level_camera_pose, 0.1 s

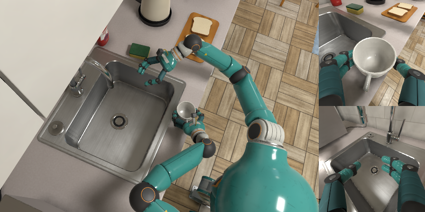R 9 935 527, -78 49 -39, -38 11 92, 47, tips 0 -34 146, 12 30 147, -12 31 147. L 193 1053 416, -21 56 80, 97 2 24, 77, tips 0 52 146, 12 -42 147, -12 -43 147. Camera 1102, 7 92 39, 100 -8 0
R502734382422549461462511592047t500500500i500500500m500500500 L548763354479556580597502524077t500500500i500500500m500500500

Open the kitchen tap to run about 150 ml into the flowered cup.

R488732385418549471472510596037t500504499i500495499m500495499 L548763354479555580597502524062t500493501i500506499m500507499
